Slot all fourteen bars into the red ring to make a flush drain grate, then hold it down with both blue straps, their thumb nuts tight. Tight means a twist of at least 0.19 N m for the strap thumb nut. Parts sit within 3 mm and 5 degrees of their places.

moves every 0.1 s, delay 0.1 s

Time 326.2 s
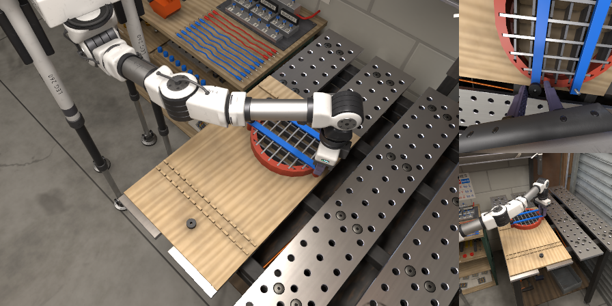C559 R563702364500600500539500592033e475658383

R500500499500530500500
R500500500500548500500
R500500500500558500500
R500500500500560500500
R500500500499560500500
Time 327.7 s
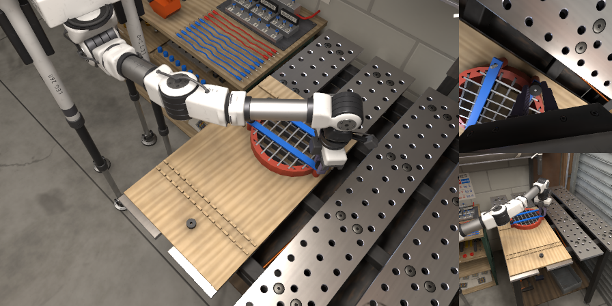C559 R562702363500600500484500401024e475657383

R500500500499560500500
R500500500499561500500
R500500500499561500500
R500500500499560500500
R500500500500560500500e501502500
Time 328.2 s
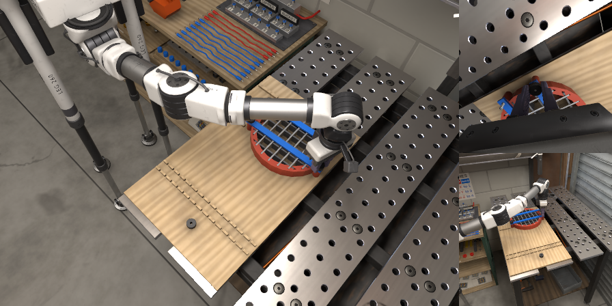C559 R562702363501600500405501469024e474656383

R500500500500561500500
R500500500500561500500
R500500500500560500500
R500500500500560500500
R500500500500560500500
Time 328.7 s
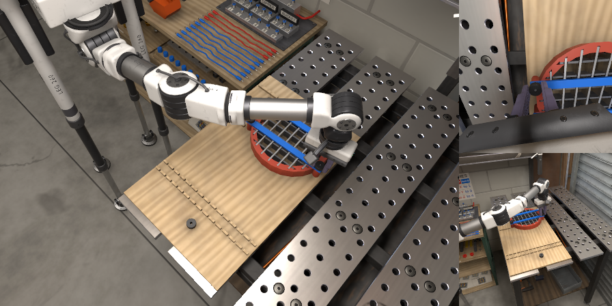C559 R563702363500600500429500570024e474656383

R500500500500557500500
R500500500500536500500
R500500500500514500500
hold
hold
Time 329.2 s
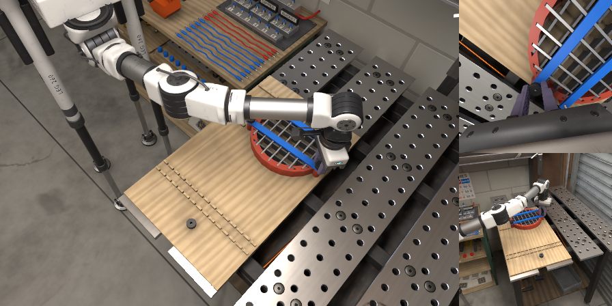C559 R563702363500600500486500599024e474656383

R500500500500497500510
R500500500500490500500
R500500500500471500500
R500500500500451500500
R500500500500442500500
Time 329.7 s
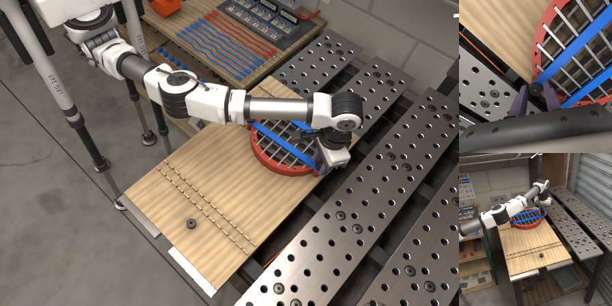C559 R563702363500600500458500591034e474656383

R500500500500440500500
R500500500500440500500
R500500500500439500500
R500500500500439500500
R500500500500440500500
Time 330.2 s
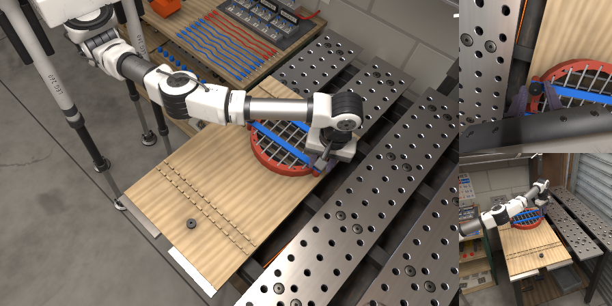C559 R562702363500600500400500505034e475657383

R500500500500440500500
R500500500500440500500
R500501500500440500500
R500501500500440500500
R500500500500439500500
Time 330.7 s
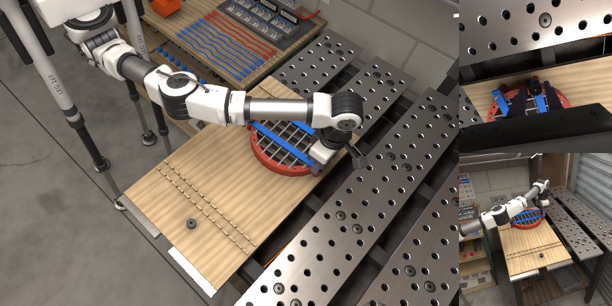C559 R562702363500600500449500414034e475657383

R500499500500439500500
R500500500500440500500
R500500500500440500500
R500500500500440500500
R500500500500440501500
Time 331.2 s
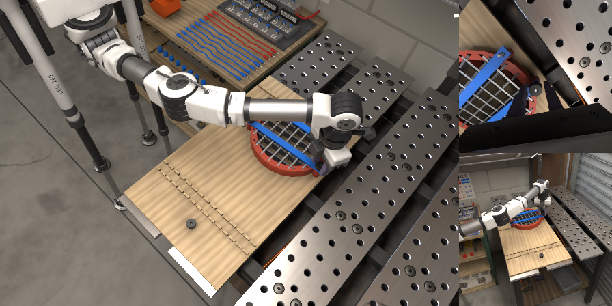C559 R562702363501600500553500415034e474657382

R500500500500440501500
R500500501501439500500
R500500500501439500500
R500500500500440500500
R500500500500440500500
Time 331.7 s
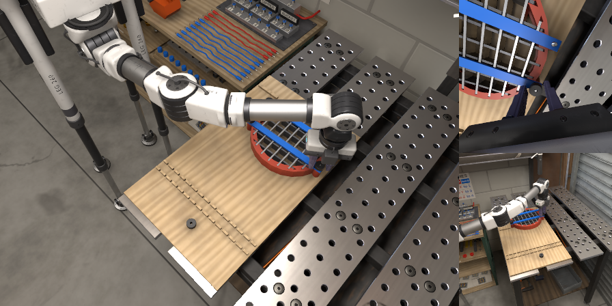C559 R562702363500600500600500508034e475658382

R500500500500440500500
R500500500500440501500
R500500500500444501500
R500500500500464500500
R500500499500486500500
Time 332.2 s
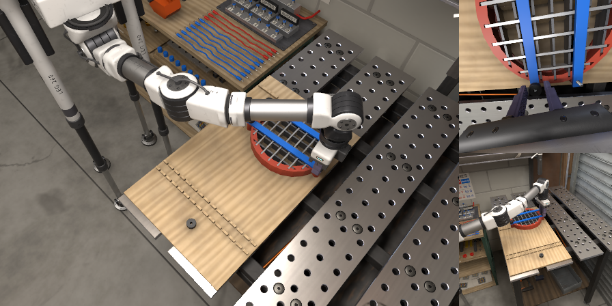C559 R562702364500600500544500590034e475658383

hold
R500500501500500500500
hold
hold
R500500500500504500466
